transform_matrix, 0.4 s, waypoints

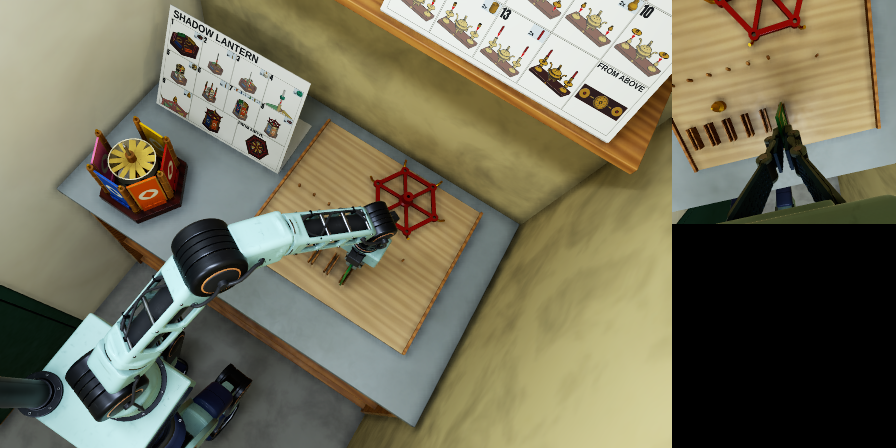R 532 -256 145, 0 0 -100, 0 -100 0, 4. Base. Camera 156 -275 1321, 34 9 -93, 53 -84 12
matrix: 1.000 0.001 -0.003 0.532 0.001 -1.000 0.003 -0.256 -0.003 -0.003 -1.000 0.145; gripper: 0.004
base: 0.000 0.000 0.000

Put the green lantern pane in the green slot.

matrix: 1.000 -0.012 -0.006 0.532 -0.012 -1.000 0.002 -0.244 -0.006 -0.002 -1.000 0.269; gripper: 0.000
